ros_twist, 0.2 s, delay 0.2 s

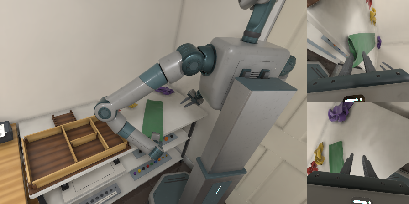R 494 -28 79, 47 33 -82, -43 -72 -54, 34. L 206 292 27, 86 -20 -47, 45 -11 88, 34. Base. Camera -566 563 855, 79 -24 -56, -21 -97 12

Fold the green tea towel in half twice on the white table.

right_twist: {linear: {x: 0.000, y: 0.000, z: 0.000}, angular: {x: 0.00, y: 0.00, z: 0.00}}
right_gripper: {position: 0.034}
left_twist: {linear: {x: 0.000, y: 0.000, z: 0.002}, angular: {x: 0.00, y: 0.00, z: 0.00}}
left_gripper: {position: 0.036}
cmd_vel: {linear: {x: 0.000, y: 0.000}, angular: {z: 0.00}}
